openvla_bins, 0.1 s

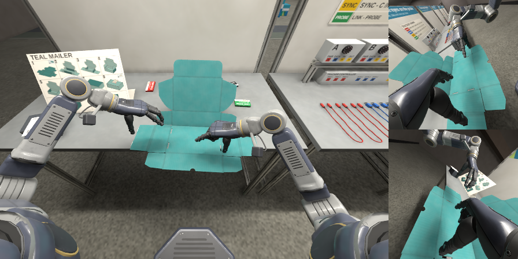R 65 62 560, -28 57 77, -92 -38 -5, 72, tips 15 -12 123, 15 106 124, 6 43 74, -10 40 66, -22 39 60. L -184 -10 552, 16 61 77, -95 32 -5, 96, tips 15 12 123, 21 -104 125, 4 -107 126, -12 -107 121, -28 -104 102. Base. Head 0 49. Camera 1399, 0 -66 -75

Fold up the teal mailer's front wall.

121 133 122 133 118 140 192 128 128 128 128 128 128 128 128 128 128 128 128 128 128 128 140 128 137 128 133 135 255 128 128 128 128 128 128 128 128 128 128 128 128 128 128 128 128 128 128 128 128
